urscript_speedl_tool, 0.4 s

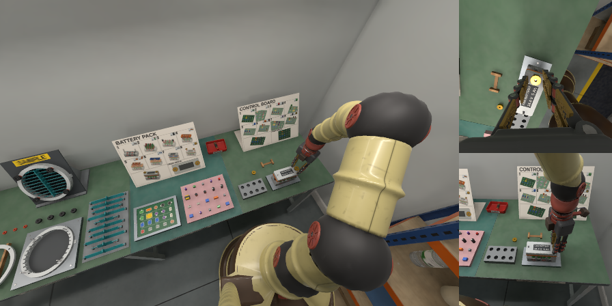R 376 819 451, 0 100 0, 63 0 -78, 35. Base. Camera 938, 0 83 56, 100 0 0

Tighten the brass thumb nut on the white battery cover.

speedl(in_tool([-0.001, 0.000, -0.001, 0.00, 0.00, -0.45]), a=5)
rq_move(188)
set_base([0.000, 0.000, 0.000])
